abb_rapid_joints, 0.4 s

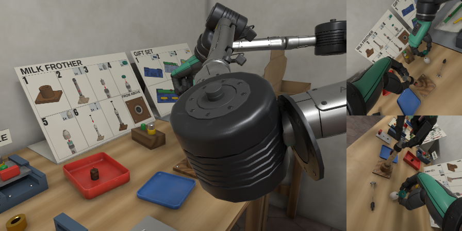R joints 83 34 -80 69 105 -60 -49, 600 -96 102, 1 0 -100, 26 97 0, 17, tips 15 29 124, 24 62 126, 6 62 125, -10 43 56, -22 41 51. L joints 72 32 -62 108 44 -85 49, 532 31 181, 0 0 -100, -97 26 0, 12, tips 15 -32 124, 24 -59 126, 6 -60 125, -10 -43 56, -22 -42 51. Torso joints 239. Base. Camera 196 570 383, 56 -75 -34, -81 -59 -2
T_ROB_R: MoveAbsJ [83.4,34.1,-80.4,69.1,105.3,-60.2,-48.7], vmax, fine, tool0;
T_ROB_R: g_MoveTo 17.1;
T_ROB_R: Set_thumb [15.1,29.5,124.2];
T_ROB_R: Set_index [23.6,61.7,125.8];
T_ROB_R: Set_middle [5.8,61.5,125.1];
T_ROB_R: Set_ring [-10.1,43.3,55.7];
T_ROB_R: Set_little [-21.8,41.5,51.2];
T_ROB_L: MoveAbsJ [72.4,31.8,-62.3,107.7,44.2,-85.1,49.3], vmax, fine, tool0;
T_ROB_L: g_MoveTo 12.0;
T_ROB_L: Set_thumb [14.5,-32.3,123.7];
T_ROB_L: Set_index [23.7,-58.7,125.6];
T_ROB_L: Set_middle [6.4,-60.1,124.9];
T_ROB_L: Set_ring [-10.2,-43.4,55.5];
T_ROB_L: Set_little [-22.1,-42.1,50.6];
Set_torso [239.1];
Set_base [0.0,0.0,0.0];

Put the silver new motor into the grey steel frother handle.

T_ROB_R: g_MoveTo 2.4;
T_ROB_R: Set_thumb [16.0,45.5,119.2];
T_ROB_R: Set_index [21.6,48.7,120.8];
T_ROB_R: Set_middle [5.7,55.0,122.4];
T_ROB_R: Set_ring [-10.3,43.6,55.3];
T_ROB_R: Set_little [-21.1,40.7,51.9];
T_ROB_L: MoveAbsJ [72.0,31.8,-62.5,107.7,43.8,-84.6,49.3], vmax, fine, tool0;
T_ROB_L: g_MoveTo 0.0;
T_ROB_L: Set_thumb [16.5,-45.3,119.7];
T_ROB_L: Set_index [22.2,-51.3,123.2];
T_ROB_L: Set_middle [6.3,-54.0,122.1];
T_ROB_L: Set_ring [-10.4,-43.7,55.4];
T_ROB_L: Set_little [-21.7,-42.1,50.5];
